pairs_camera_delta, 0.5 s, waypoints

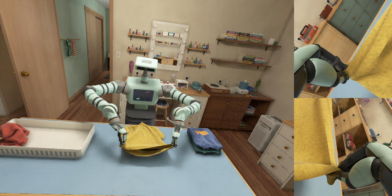R -153 266 784, -9 99 13, 83 15 -54, 0, tips 10 42 101, 17 47 105, 4 42 102. L 164 291 815, -10 97 23, 25 -20 95, 0, tips 10 -44 102, 18 -43 105, 2 -42 104. Base. Camera 1514, 11 -91 -41

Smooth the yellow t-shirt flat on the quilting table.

R: position x=-2 y=+70 z=-26 rotation rx=+0.3 ry=+0.4 rz=+0.1 thumb thumb_x=+6 thumb_y=+18 thumb_z=-10 index index_x=+0 index_y=-19 index_z=-9 middle middle_x=+0 middle_y=-4 middle_z=-2 | L: position x=-1 y=+70 z=-27 rotation rx=-1.1 ry=-0.2 rz=+0.0 thumb thumb_x=+6 thumb_y=-18 thumb_z=-10 index index_x=-3 index_y=+17 index_z=-9 middle middle_x=+2 middle_y=+6 middle_z=-3
